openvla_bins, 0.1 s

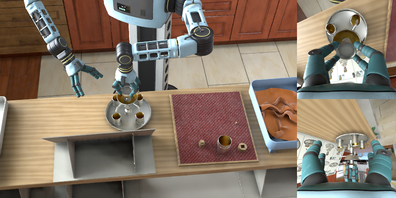R -266 -64 1863, 58 75 30, 56 -64 52, 112, tips 19 -66 131, 19 66 131, -19 66 131, -19 -66 131. L -92 -37 1767, 0 63 78, 97 19 -15, 32, tips 19 24 131, 19 -24 131, -19 -24 131, -19 23 131. Base. Camera 1525, 0 -63 -78

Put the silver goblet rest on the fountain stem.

128 128 128 128 128 128 255 128 128 128 128 128 128 128 128 128 128 128 128 128 128 129 128 128 128 39 128 128 128 128 128 128 128 128 128 128 128 128 128 128 128
